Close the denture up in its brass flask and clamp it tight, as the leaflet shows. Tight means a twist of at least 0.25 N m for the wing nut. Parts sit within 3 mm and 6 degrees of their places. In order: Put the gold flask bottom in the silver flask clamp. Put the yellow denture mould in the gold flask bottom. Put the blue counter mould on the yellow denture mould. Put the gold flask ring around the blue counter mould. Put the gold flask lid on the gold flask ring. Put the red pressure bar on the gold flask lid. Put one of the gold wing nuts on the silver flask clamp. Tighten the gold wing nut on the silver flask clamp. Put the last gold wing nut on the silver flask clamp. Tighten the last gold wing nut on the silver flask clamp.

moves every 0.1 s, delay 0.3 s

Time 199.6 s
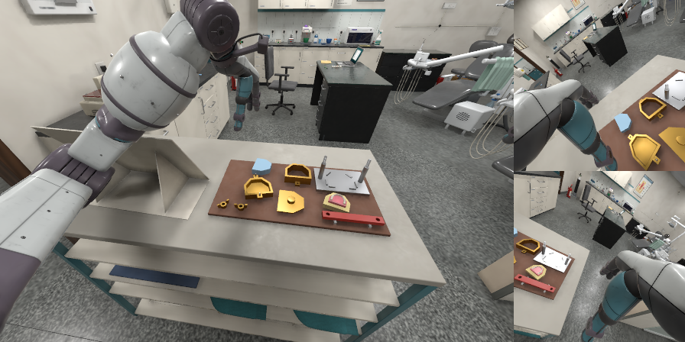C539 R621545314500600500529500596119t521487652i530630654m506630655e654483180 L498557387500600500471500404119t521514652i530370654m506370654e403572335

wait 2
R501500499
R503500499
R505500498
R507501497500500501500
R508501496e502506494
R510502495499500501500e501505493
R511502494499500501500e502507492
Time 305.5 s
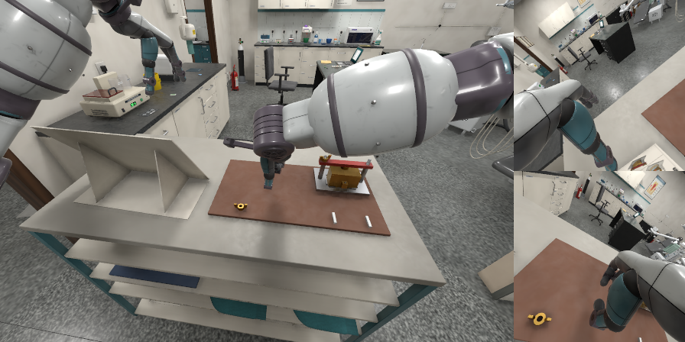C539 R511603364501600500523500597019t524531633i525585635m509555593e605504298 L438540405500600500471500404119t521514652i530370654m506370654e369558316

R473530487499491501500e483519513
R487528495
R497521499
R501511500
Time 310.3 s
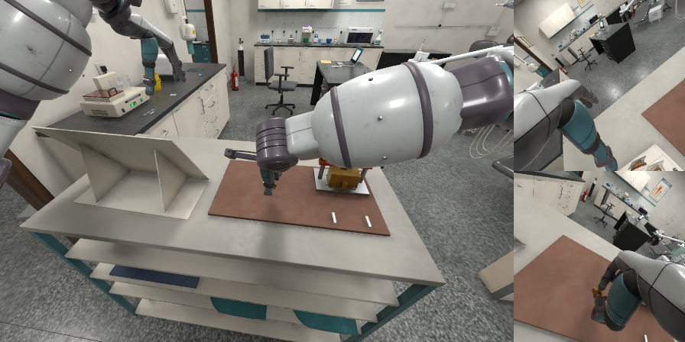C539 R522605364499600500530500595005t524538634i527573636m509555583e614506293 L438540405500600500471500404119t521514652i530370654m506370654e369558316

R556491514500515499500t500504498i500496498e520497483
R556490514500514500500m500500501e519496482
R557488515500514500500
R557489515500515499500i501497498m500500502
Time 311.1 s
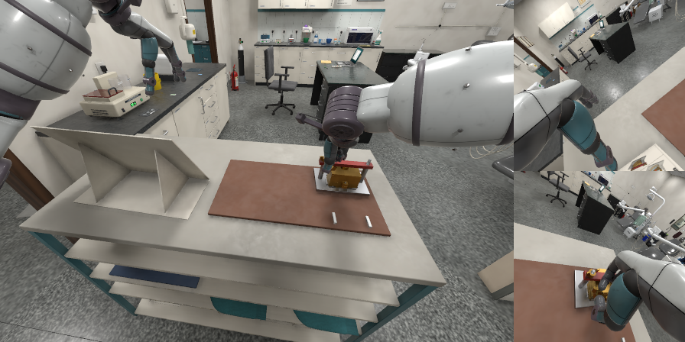C539 R571596376499600500567501574005t524538634i527573636m509555582e632504278 L438540405500600500471500404119t521514652i530370654m506370654e369558316

R548491511500512499500t500505498i501495498m500501497e506501494
R531500508500508499500t500506497i501494497e503503498
R515509505500504499500t500505498i501495498e501505501
R504507503m500500499e499502502
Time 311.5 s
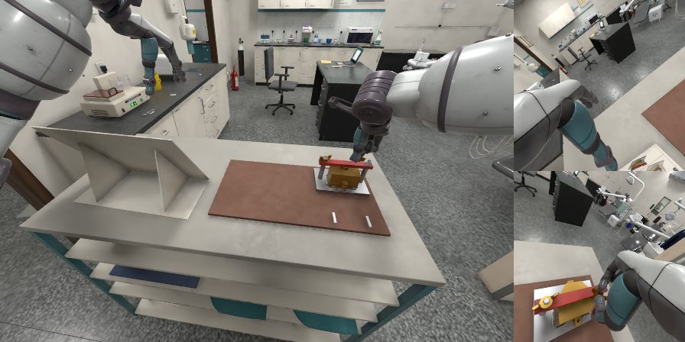C539 R594591382499600500581501559005t524538634i527573636m509555581e636504273 L438540405500600500471500404119t521514652i530370654m506370654e369558316

Rt500504498i500496498
Rt500503498m500499502
R499500499501500500500m500499503
Rm500499504
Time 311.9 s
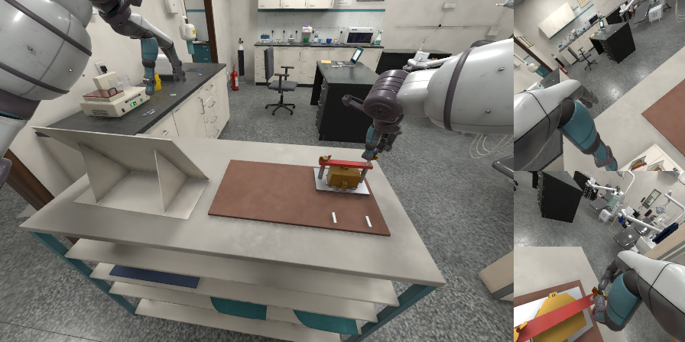C539 R601593383500600499584500555005t524538634i527573636m509556579e636505274 L438540405500600500471500404119t521514652i530370654m506370654e369558316

Ri501497498
hold
R501499501
R502498501
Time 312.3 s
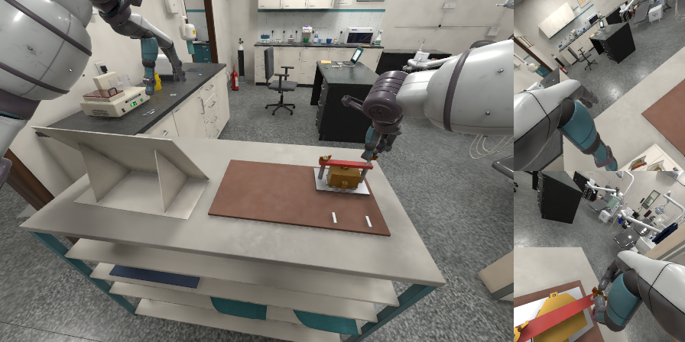C539 R601593383500600500584500555005t524538633i527572636m509555582e636505274 L438540405500600500471500404119t521514652i530370654m506370654e369558316

hold
R500501500
R500504501
R500507501
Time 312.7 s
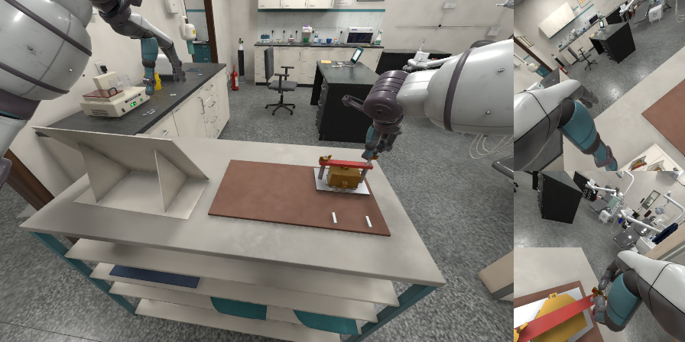C539 R601592384500600500584500555005t524538633i527573636m509555583e636505273 L438540405500600500471500404119t521514652i530370654m506370654e369558316

R500508500
R500509500
R500508500
R500507499
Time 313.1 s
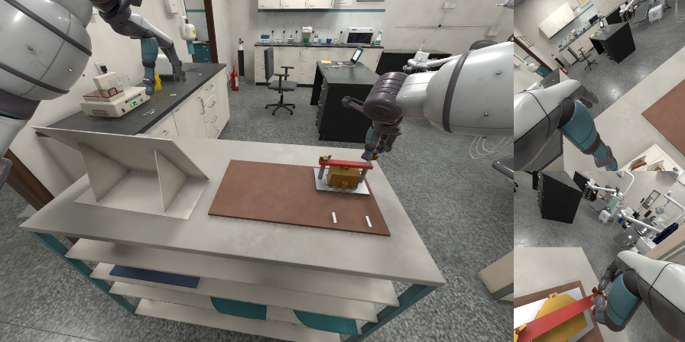C539 R601594384500600500584500555005t524538633i527573636m509555583e636507274 L438540405500600500471500404119t521514652i530370654m506370654e369558316

hold
R500501500
Ri500496499m500500501
Rt500504499
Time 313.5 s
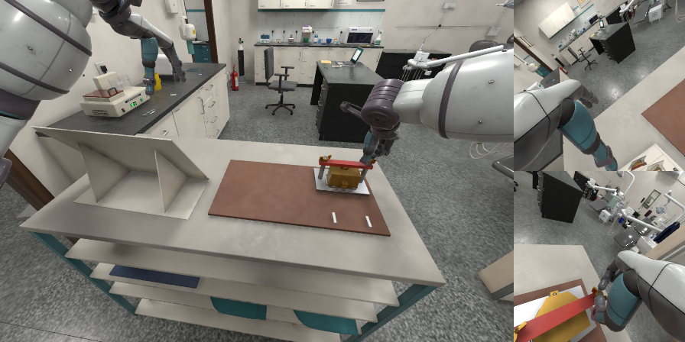C539 R601597384500600500584500555005t524538633i527573636m509555583e637508274 L438540405500600500471500404119t521514652i530370654m506370654e369558316

Rt500503499i500497499m500501500
Rt500501500i500499500m500500499
Rt500499500i500501500
hold
R500500500t500498500i500502500
hold
Rt500496500i500504500m500500501
Rt500494500i499508499m500499505
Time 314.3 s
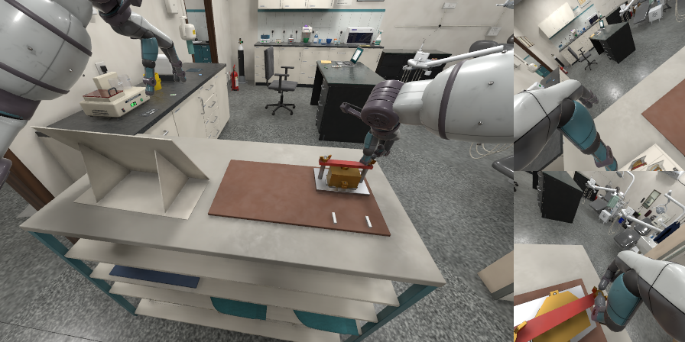C539 R601598384500600500584500555007t524537633i527574636m509555583e637508275 L438540405500600500471500404119t521514652i530370654m506370654e369558316

R500499500t501492500i499511499m500500507
R500497500t500491501i498512500m500500507
R500496499t499490505i498511501m500500505
R500494499t498489510i498510506
R500494500t496490514i497510511
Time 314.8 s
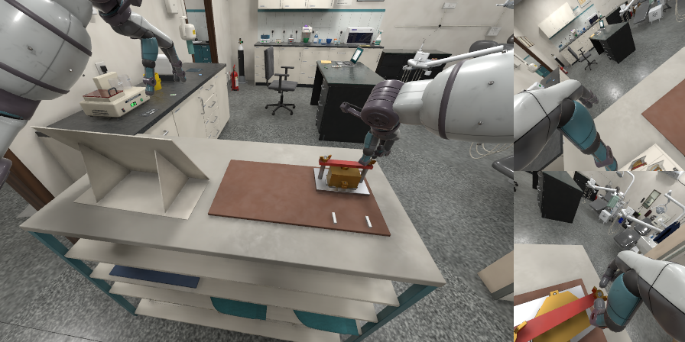C539 R601597384500600500584500555019t524530633i526584635m509554589e637508274 L438540405500600500471500404119t521514652i530370654m506370654e369558316

R501495503t498491514i497510515e497495501
R503497505t502491510i499505512
R506498508t502495505
R508499510t502499501i500502502
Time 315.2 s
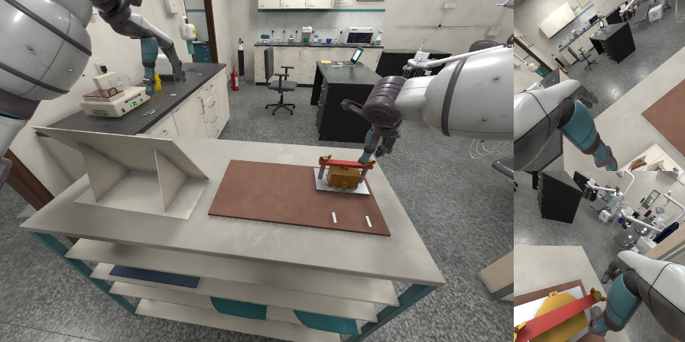C539 R601595384500600500584500555040t521516646i522599645m509554592e636507274 L438540405500600500471500404119t521514652i530370654m506370654e369558316

R508500509i500503501
R506500508
R502500513500497500500t498500500
R500500519500494500500
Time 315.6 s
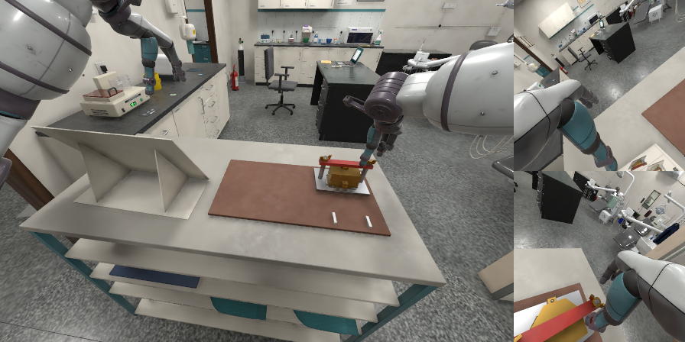C539 R604594387500600500584500555048t523511653i522604654m509554592e636507275 L438540405500600500471500404119t521514652i530370654m506370654e369558316

R503500520500493500500e495502506
R508500517501493500500
R514500511501493500500
R518501505501493500500
